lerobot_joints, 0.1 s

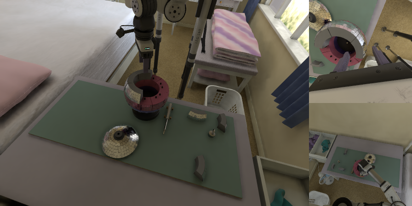R joints 81 109 -81 135 -71 82 113, 566 -60 232, 1 0 -100, -86 -51 -1, 68. Torso joints 648. Base. Camera 1069 97 604, -63 -12 -76, -26 96 7
{"j1.pos": 81.4, "j2.pos": 108.8, "j3.pos": -81.3, "j4.pos": 135.1, "j5.pos": -71.1, "j6.pos": 82.3, "j7.pos": 113.4, "grip.pos": 62, "t1.pos": 648.2, "forward.pos": 0.0, "left.pos": 0.0, "turn_left.pos": 0.0}

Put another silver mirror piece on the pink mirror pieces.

{"j1.pos": 75.6, "j2.pos": 109.6, "j3.pos": -80.9, "j4.pos": 135.1, "j5.pos": -69.9, "j6.pos": 82.0, "j7.pos": 113.9, "grip.pos": 66, "t1.pos": 648.2, "forward.pos": 0.0, "left.pos": -0.1, "turn_left.pos": 0.0}
